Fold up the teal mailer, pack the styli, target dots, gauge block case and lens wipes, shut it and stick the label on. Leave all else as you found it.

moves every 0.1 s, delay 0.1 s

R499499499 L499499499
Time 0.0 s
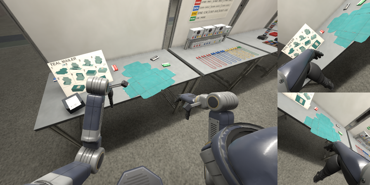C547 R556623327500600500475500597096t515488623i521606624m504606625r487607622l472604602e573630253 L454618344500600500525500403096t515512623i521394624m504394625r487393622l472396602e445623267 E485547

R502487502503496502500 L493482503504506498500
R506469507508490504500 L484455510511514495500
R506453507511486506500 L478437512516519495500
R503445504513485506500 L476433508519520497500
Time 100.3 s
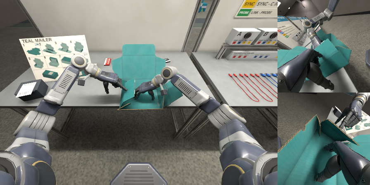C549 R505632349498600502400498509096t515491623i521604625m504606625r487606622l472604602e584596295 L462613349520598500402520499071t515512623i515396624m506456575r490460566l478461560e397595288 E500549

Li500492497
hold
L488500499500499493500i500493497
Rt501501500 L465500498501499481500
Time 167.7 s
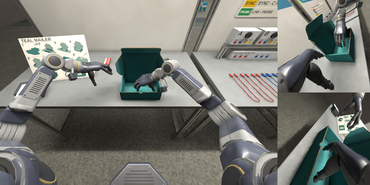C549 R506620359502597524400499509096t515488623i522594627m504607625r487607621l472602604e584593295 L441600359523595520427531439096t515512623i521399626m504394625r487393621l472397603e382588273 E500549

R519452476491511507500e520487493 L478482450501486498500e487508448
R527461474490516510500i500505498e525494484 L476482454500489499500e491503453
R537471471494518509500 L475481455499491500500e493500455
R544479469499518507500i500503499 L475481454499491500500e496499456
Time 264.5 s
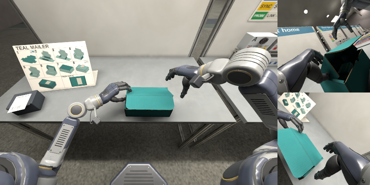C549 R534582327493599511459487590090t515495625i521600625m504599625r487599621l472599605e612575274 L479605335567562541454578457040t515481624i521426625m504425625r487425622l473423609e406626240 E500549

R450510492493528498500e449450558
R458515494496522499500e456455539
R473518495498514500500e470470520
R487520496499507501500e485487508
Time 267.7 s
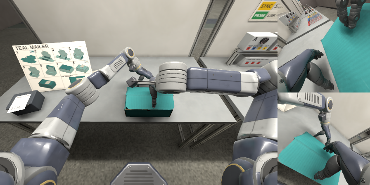C549 R512594323500600500500500600091t515494624i521600625m504599625r487599621l472599605e590550300 L508623364501598479400500496096t515512623i521394624m504393626r487393622l472396602e441576312 E500549

hold
hold
hold
R499500499
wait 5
Rt500501501
hold
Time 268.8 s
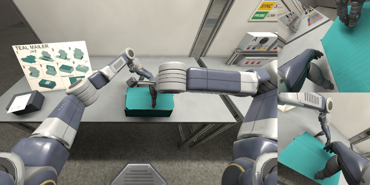C549 R512594323500600500500500600091t515494624i521600625m504599625r487599621l472599605e590550300 L508623364501598479400500495096t515512623i521394624m504393626r487393622l472396602e440576312 E500549

hold
hold
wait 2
Rt501500499
hold
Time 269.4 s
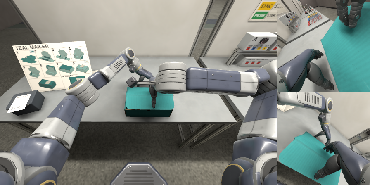C549 R512594323500600500500500600090t515495625i521600625m504599625r487599621l472599605e590550300 L508623364501598479400500495096t515512623i521394624m504393626r487393622l472396602e441576312 E500549

Rt501499499
hold
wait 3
R499502501507501500500 L500500493
R499504502513501500500t500503500i500497500m500498500r500498500l500501500 L500500488500501500500
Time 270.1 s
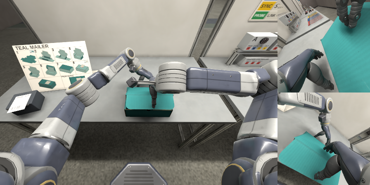C549 R512594323500600500500500600091t515494624i521600625m504599625r487599621l472599605e590550300 L508623364501598479400500495096t515512623i521394624m504393626r487393622l472396602e440576312 E500549

R499503502512501500500t500509502i500497501l500499501 L499499490
R499502502508500500500t501519502i500493501m500496500r500496500l500496502 L499499496
R499503502506500500500t501532501i500486502m500492500
R500503502506500500500t502533499i500485501m500492500r500496500l500497502
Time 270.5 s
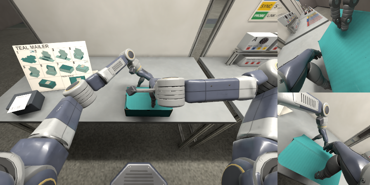C549 R512595325500599516501484599083t515498625i521596626m504597625r487597621l472598606e589550301 L508623362501598479400500496096t514512623i521394624m504393626r487393622l472396602e438578312 E500549

R500502502506500500500t503540492i499481499m500488499r500497500l500498501 Lt501500500
R500502502505500500500t502524495i500489499m500493500r500495500l500496501 Lt502500500
R500503502505500499500t499479499i500506498m500501500l500497501 Li501500500
R500503502506500499500t499474500i500504498m500500501r500493500l500495501e497496501 Lt503500500i502500500
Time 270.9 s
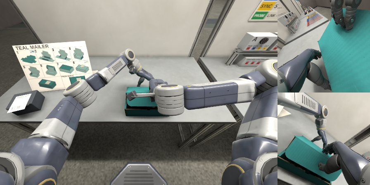C549 R512596326500597524501476597040t516528624i521582627m504584625r487592621l472593608e589550301 L508623362501598479400500496096t514512622i520394624m504393626r487393622l472396602e438578312 E500549

R500503502506500500500t499473499i500506498m500501500r500497500l500498501
R500503501506500500500t499489499i500499500m500497500r500496500l500496501
R500503500506501500500t499497499i500497500
R500503500507501500500t499503500i500494500m500496500r500496500l500496500 Lt502499500i501502500
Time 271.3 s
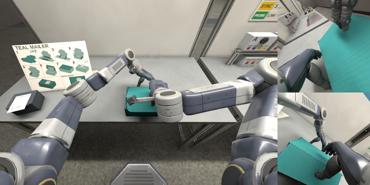C549 R512597327500595532501468595073t516498623i521587625m504585625r487587621l473589609e587549301 L508623362501598479400500496096t515512622i521394624m504393626r487393622l472396602e438578312 E500549

R500503501509500499500t499510501i500499500m500499500r500496500l500497500 Lt503498501i501503501
R500503501509500499500t500514502i500496501m500497500r500495500l500496500 Lt503496501i501504501
R500503502509500500500t500511501i500498500m500499499r500495500l500496500 Li501506502
R500503502508500500500t500510501m500499500 Li501507502
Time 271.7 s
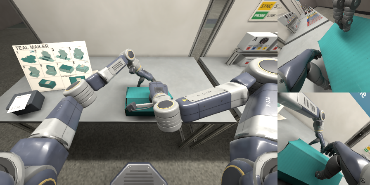C549 R512598328501591542501458591067t515500624i521583625m504582625r487582621l473583609e585550303 L508623362501598479400500496096t515511623i521395624m504393626r487393622l472396602e438578312 E500549

R500502502505500500500i500499500 Li501508503
Lt504499500i501508502
hold
hold
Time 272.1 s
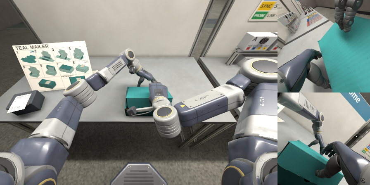C549 R511599328500588548501452588063t515503624i521580625m504581625r487578621l473580609e583551304 L508623362501598479400500496096t515509623i520400626m504393626r487393622l472396602e438578312 E500549

hold
Li502504502
L500499497500500500500t504499501
Li502504501
Li502503500
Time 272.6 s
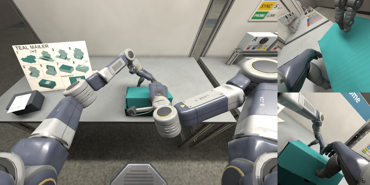C549 R511599328500588548501452588063t515503624i521580626m504581625r487578621l473580609e583551304 L508623362501598479400500496096t515509623i520403627m504393626r487393622l472396602e438578312 E500549

Lt504499500i502500499
Li502496499
L499500497i502493498
Lt505499500i503491497
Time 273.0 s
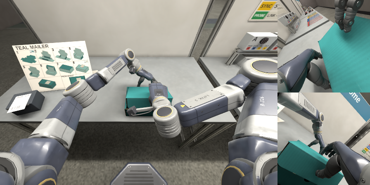C549 R511599328500588548501452588063t515503624i521580626m504581625r487578621l473580609e583551304 L508623362501598480400500496095t515509623i520405627m504393626r487393622l472396602e437578312 E500549

Li503490497
Li503490497
Li503489496
Li503489496
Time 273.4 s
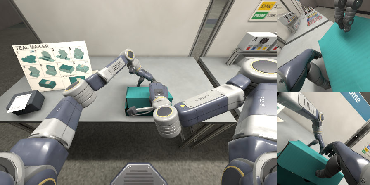C549 R511599328500588548501452588063t515503624i521580626m504581625r487578621l473580609e583551304 L508623362501598480400500496096t515508623i521399626m504393626r487393622l472396602e437578312 E500549

Li502490496
Li502491496
Li502492497
hold
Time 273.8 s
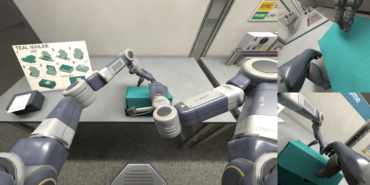C549 R511599328500588548501452588063t515503624i521580626m504581625r487578621l473580609e583551304 L508623362501598479400500496096t515508623i521395624m504393626r487393622l472396602e437578312 E500549

R501500501498501500500
R501499501493500500500e507495494
R501498501489500500500 Li502499499
R501497500487500500500 Li501500500
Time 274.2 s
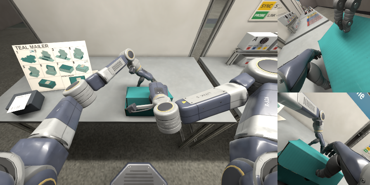C549 R512599328500591541501459591061t515504624i521580626m504581625r487578621l473580609e585550303 L508623362501598479400500496096t516508623i522390622m504393626r487393622l472396602e437578312 E500549

R500496501488500500500 Li501500500
R500495502491499500500 Li501501501
R500495504 Li501502501
R500496504502500500500t500508500i500497500m500497500r500499500l500499500 Li501503501
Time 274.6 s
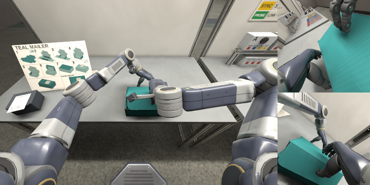C549 R512597328500597526500474597061t515505625i521580626m504581625r487578621l473580609e589549300 L508623362501598479400500496096t516508623i522390623m504393626r487393622l472396602e437578312 E500549

R500497504505500500500r500497500l500497500
Li501502501
Li501501500
hold
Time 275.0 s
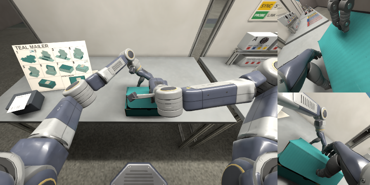C549 R512597329500596529500471596057t515506624i521577626m504579625r487576621l473578609e589549300 L508622362501598479400500496096t516509623i521394624m504393626r487393622l472396602e437578312 E500549

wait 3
Li501502501
Lt503500500i501504501
Li501505502
Li501506502
Li501507502
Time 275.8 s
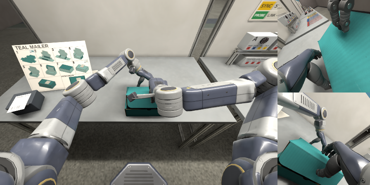C549 R512597329500596529500471596057t515506624i521577626m504579625r487575621l473578609e589549300 L508623362501598479400500496096t516509623i521395624m504393626r487393622l472396602e437578312 E500549

hold
Li501506501
hold
Li501505501
hold
Li501505502
hold
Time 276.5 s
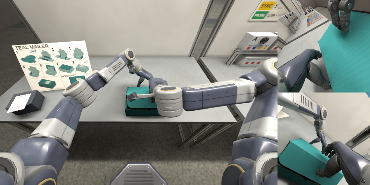C549 R512597329500596529500471596057t515506624i521577626m504579625r487575621l473578609e589549300 L508622362501598479400500496096t516509623i521401626m504393626r487393622l472396602e437578312 E500549

Li501506501
Li501505501
R500500501499501500500 Li501503500
R500498501496501500500e502498499 Li501501500
R500496501494500500500e504496497
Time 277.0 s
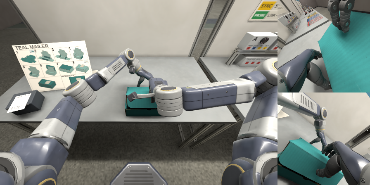C549 R512597329500596529500471596057t515506624i521577626m504579625r487575621l473578609e589549300 L508622362501598479400500496095t516509623i521404627m504393626r487393622l472396602e437578312 E500549

R501497500495500500500
R501499500499500500500 Li501502501
R500498502503500500500
R500499503505500500500 Li501502500
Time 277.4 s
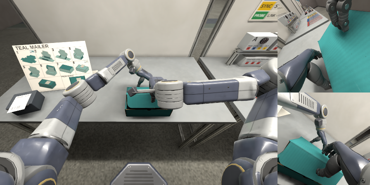C549 R512596329500597522500478597056t515507624i521577626m504578625r487575621l473578609e590548299 L508623362501598479400500496095t516509623i520403626m504393626r487393622l472396602e437578312 E500549

R500499503 Li501501500
hold
hold
Li502500500
